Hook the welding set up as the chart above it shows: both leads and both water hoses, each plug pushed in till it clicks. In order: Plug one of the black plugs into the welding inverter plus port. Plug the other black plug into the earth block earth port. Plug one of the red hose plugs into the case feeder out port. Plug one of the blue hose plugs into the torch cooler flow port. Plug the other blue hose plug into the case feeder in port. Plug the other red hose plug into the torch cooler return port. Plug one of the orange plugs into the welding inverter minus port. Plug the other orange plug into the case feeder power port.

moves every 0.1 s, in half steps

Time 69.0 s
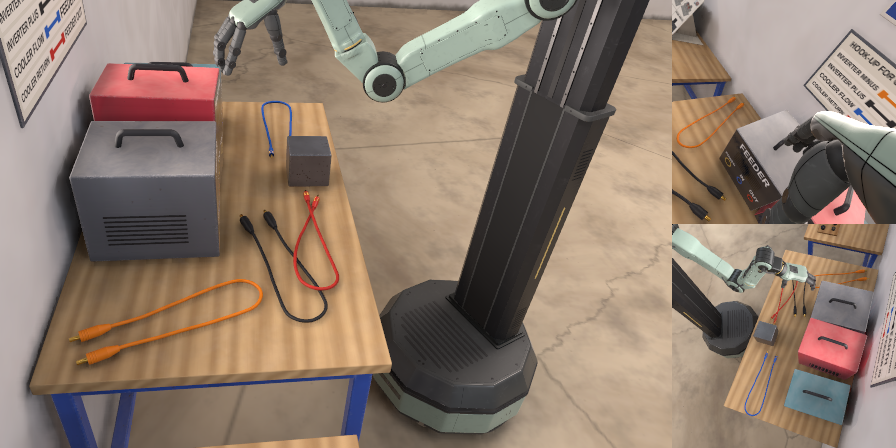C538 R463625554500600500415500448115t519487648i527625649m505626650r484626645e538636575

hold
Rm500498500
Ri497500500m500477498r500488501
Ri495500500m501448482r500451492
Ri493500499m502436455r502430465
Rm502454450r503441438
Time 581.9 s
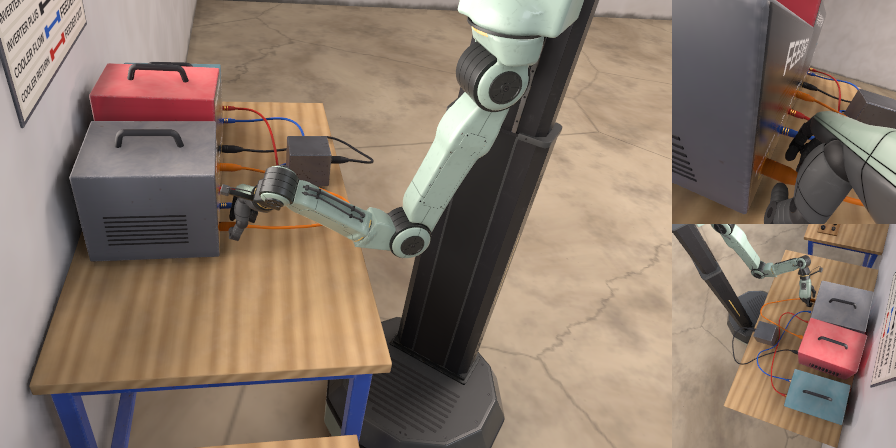C538 R453718521463593495487500599022t522528629i523585631m508552587r487549578e557704510

Rr500499503
hold
R503496500
R506492500
R508484501
R508478501
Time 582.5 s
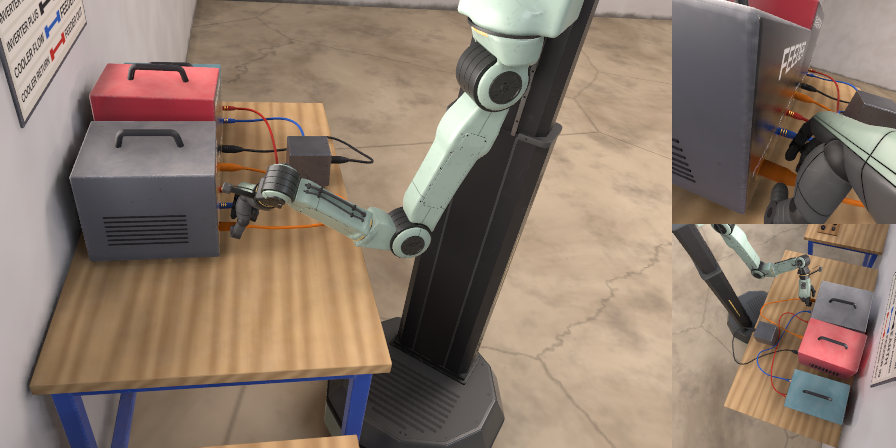C538 R454716521463593495487500599022t522528629i523585631m508552589r487548580e557704510

R506484500
hold
hold
R502498499
R509490498500500503500t500499500i499501500
R517480498498500510500
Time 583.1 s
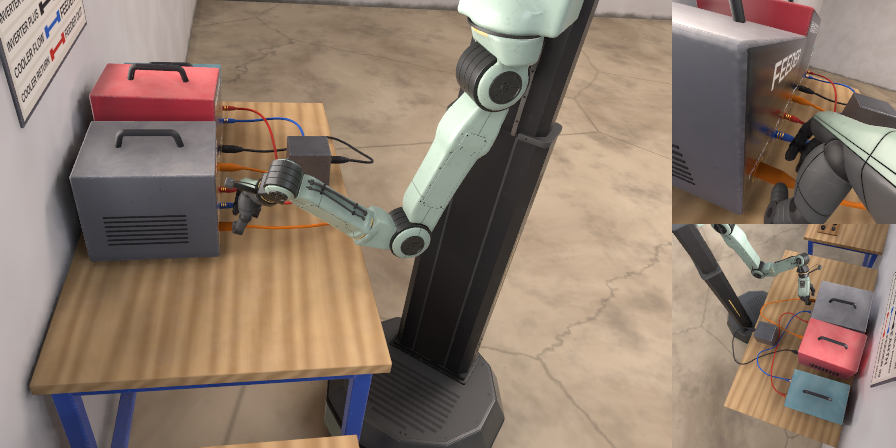C538 R455713521462592495487500599022t522528629i523585631m508552589r487548580e557704510

R531472497497500515500t500497500i500503500
R540466492499500520500t500499500i500501500
R544468486497500521500t500496500i500504500
R544472483497500521500t500499500i500501500
R541478483499500520500t499496503i499504503
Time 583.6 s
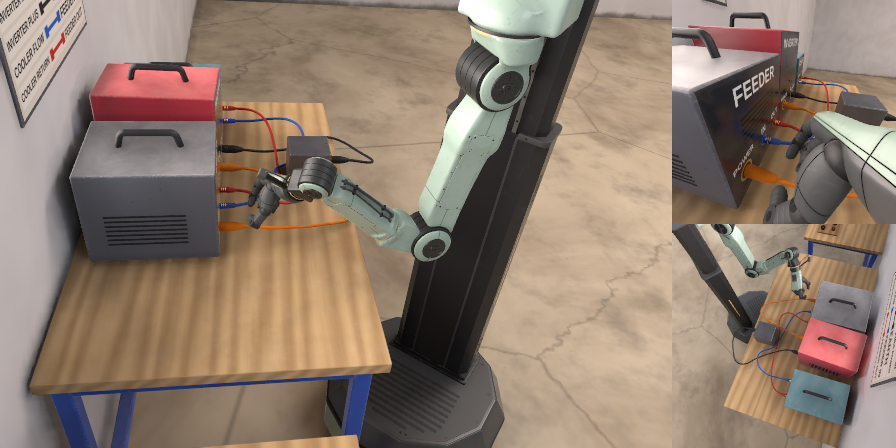C538 R465704518446584493487500599027t522524629i522589631m508552589r487548580e571707512

R537484481497500518500t500499500i500501499
R528488484496500514500t498496505i499504504
R519492489498500510500t496493509i498506509
R510498494t497491514i498507514
Rt499491513i499506513
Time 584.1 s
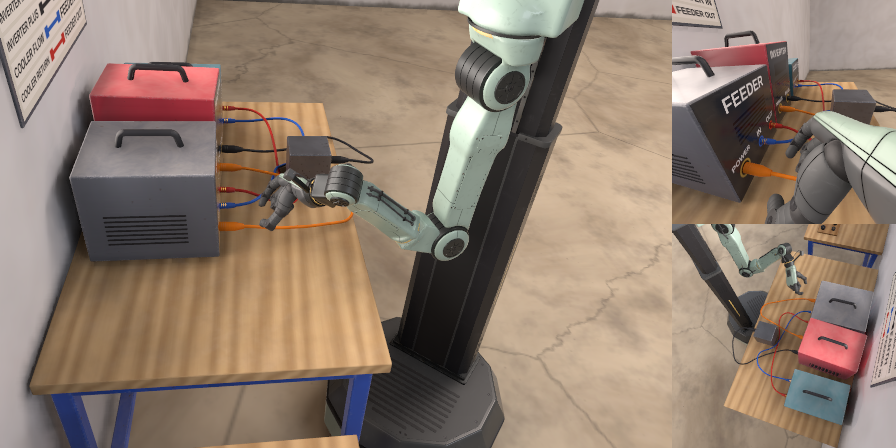C538 R472701514436577492488500599037t519518637i520596639m508552589r487548580e581708514

Rt503490509i499509508
Rt503491504i500511504
Rt503489501i500512501
Rt501489500i500511500
R500496500t500487500i500511500
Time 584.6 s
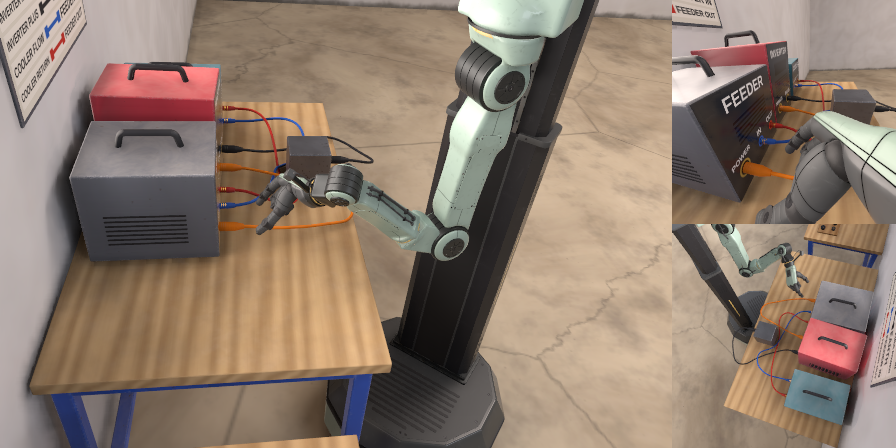C538 R472701514437577492488500599064t522500649i519614650m508552589r487548580e581708514

R500488500t497488499i500510499e500488500
R500476500t498492499i501507499e501474502
R500464500e500464500
R501454502e496460498
R500450500t500499500e495460497
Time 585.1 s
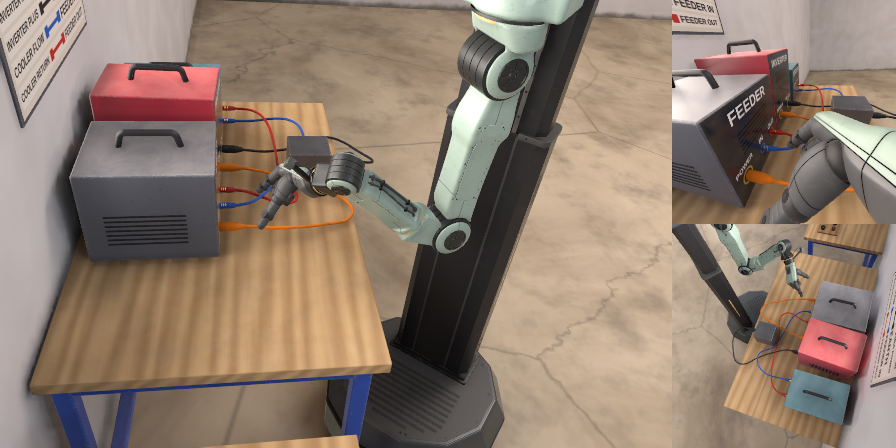C538 R472693514437577492488500599081t520488648i520624649m508552589r487548580e580701514

R500456500e497460500
R500460500e500460500
R500462500e501460502
R500462500e501460502
R500460500e501460502
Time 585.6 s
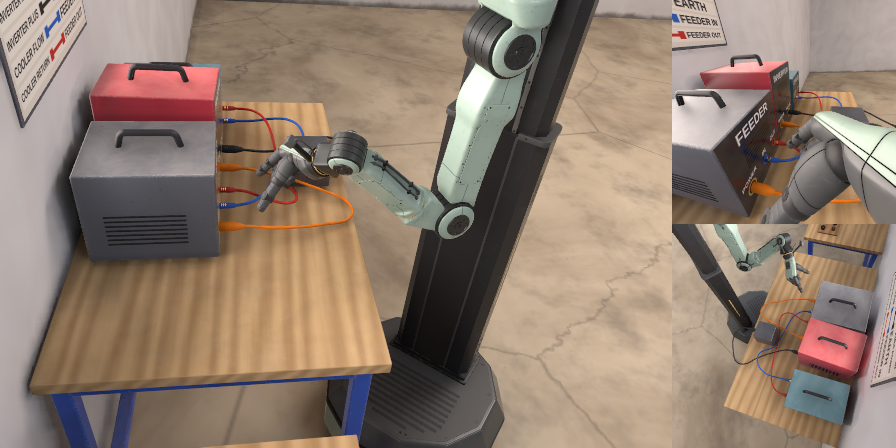C538 R472682514437577492488500599082t520487647i520624649m508552589r487548580e580690514

R500458500e500460500
R500460500e500460500
R500460500e500460500
R500460500e500460500
R500460500e500460500
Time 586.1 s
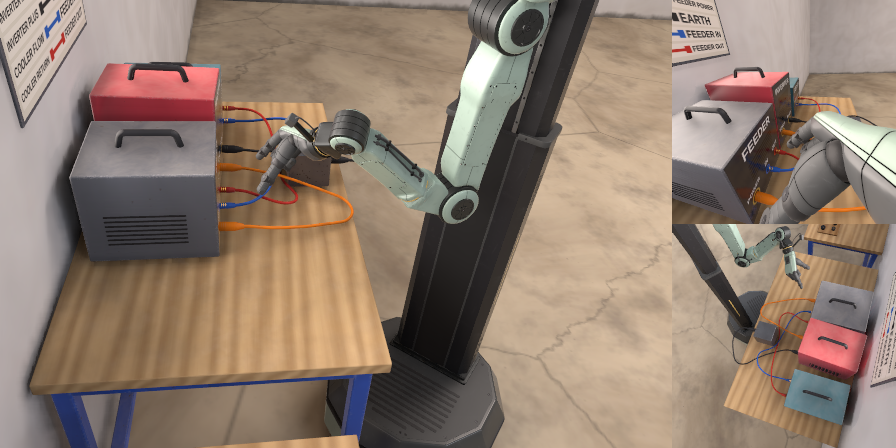C538 R472669514437577492488500599082t520487647i520624649m508552589r487548580e580679514

R500464500e503460500
R500472500e508460503
R500486500
hold
hold
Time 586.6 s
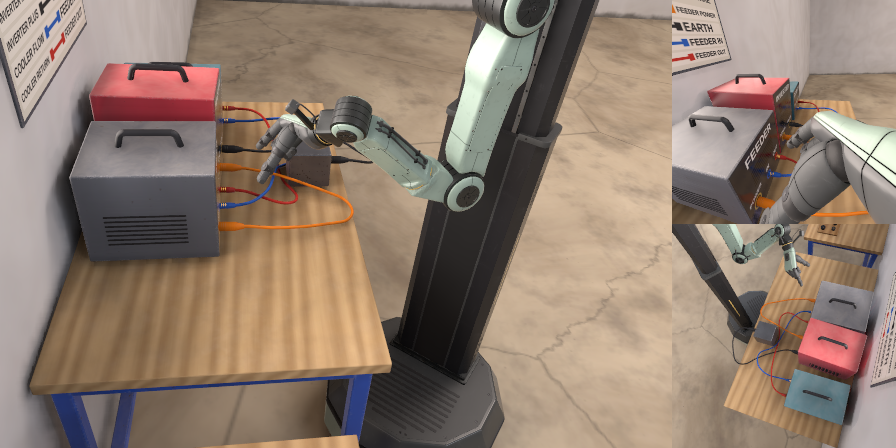C538 R472664514437577492488500599082t520487647i520624649m508552589r487548580e581671514

hold
hold
hold
hold
hold
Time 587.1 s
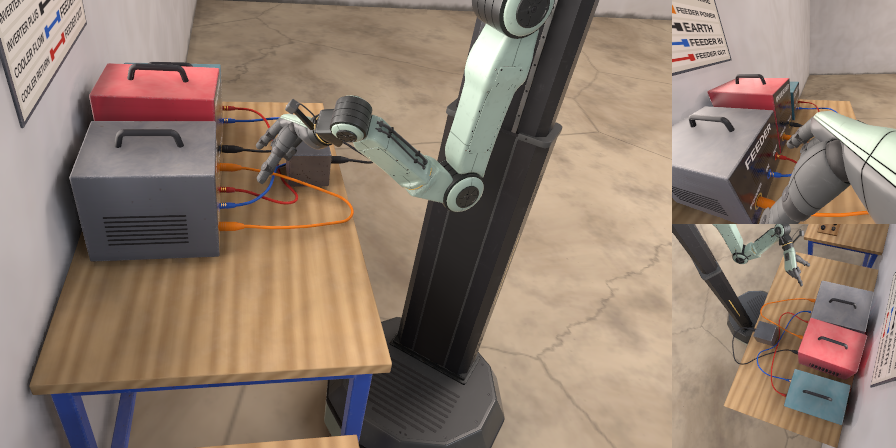C538 R472664514437577492488500599082t520487647i520624649m508552589r487548580e581671514

hold
hold
hold
hold
hold
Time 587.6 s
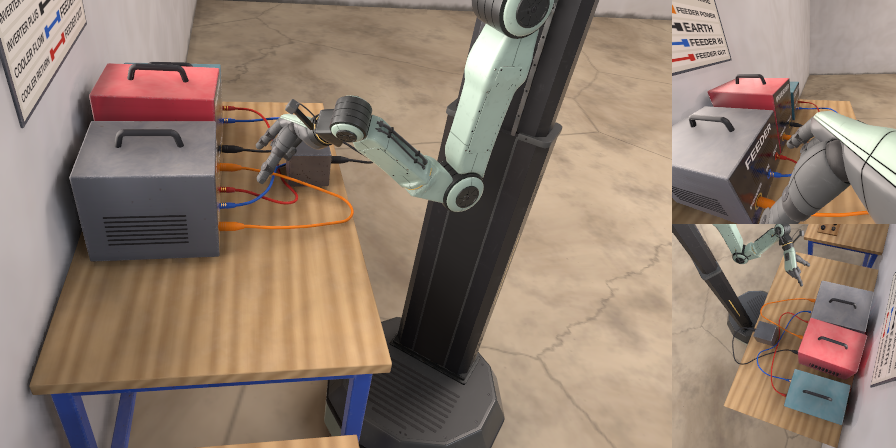C538 R472664514437577492488500599082t520487647i520624649m508552589r487548580e581671514

done
